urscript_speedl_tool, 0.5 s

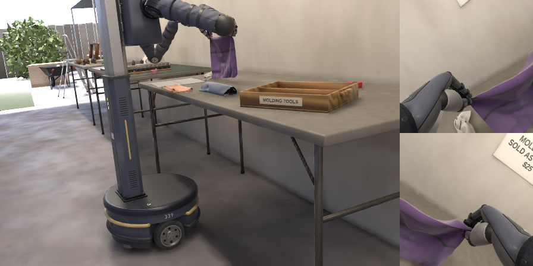R 167 15 2152, 34 89 30, 79 -44 42, 0, tips 15 44 123, 22 57 126, 4 54 124, -12 50 122, -28 52 109. L 57 15 2355, 45 89 12, -79 45 -42, 0, tips 13 -39 125, 20 -53 126, 4 -51 126, -12 -47 122, -28 -49 109. Base. Camera 1086, -2 25 97, 100 8 0

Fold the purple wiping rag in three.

speedl(in_tool([-0.005, -0.011, -0.003, 0.01, 0.00, 0.00]), a=5) # right
rq_move(255) # right
set_thumb([0.000, 0.000, 0.000]) # right
set_index([0.000, 0.000, 0.000]) # right
set_middle([0.000, 0.000, 0.000]) # right
set_ring([0.000, 0.000, 0.000]) # right
set_little([0.000, 0.000, 0.000]) # right
speedl(in_tool([0.002, 0.009, -0.002, -0.02, 0.00, -0.01]), a=5) # left
rq_move(255) # left
set_thumb([0.000, 0.000, 0.000]) # left
set_index([0.000, 0.000, 0.000]) # left
set_middle([0.000, 0.000, 0.000]) # left
set_ring([0.000, 0.000, 0.000]) # left
set_little([0.000, 0.000, 0.000]) # left
set_base([0.000, 0.000, 0.000])
